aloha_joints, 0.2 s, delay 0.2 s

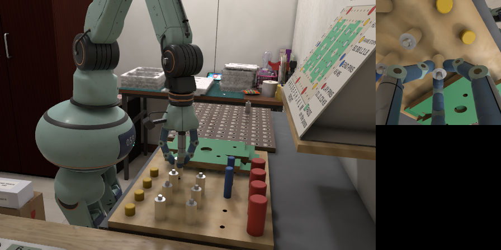R joints 40 28 115 5 34 -152, 341 -287 949, 0 0 -100, -31 95 0, 15, tips 0 -15 145, 14 8 146, -14 7 146. Torso joints 320. Base. Camera 500 -1054 1311, -17 93 -32, 98 19 3
[0.695, 0.496, 2.005, 0.083, 0.592, -2.652, 0.11, 0.000, -0.015, 0.145, 0.014, 0.008, 0.146, -0.014, 0.007, 0.146, 0.320, 0.000, 0.000, 0.000]

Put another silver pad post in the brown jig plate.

[0.629, 0.367, 2.077, 0.071, 0.645, -2.573, 0.00, 0.000, 0.004, 0.134, -0.011, -0.007, 0.128, 0.013, -0.007, 0.127, 0.320, 0.000, 0.000, 0.000]
